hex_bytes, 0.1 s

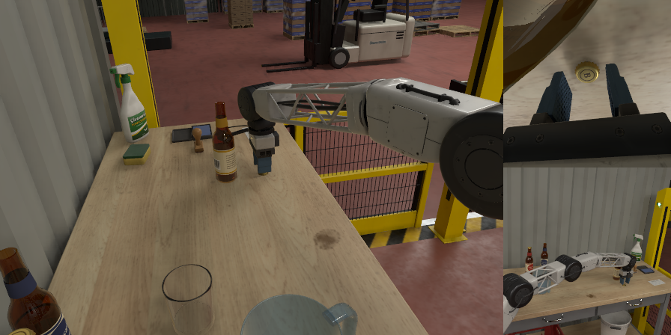R 7 494 939, 0 100 0, -20 0 98, 43. Camera 524, -2 47 88, 100 5 0

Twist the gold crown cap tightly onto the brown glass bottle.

8008008168008008008B8
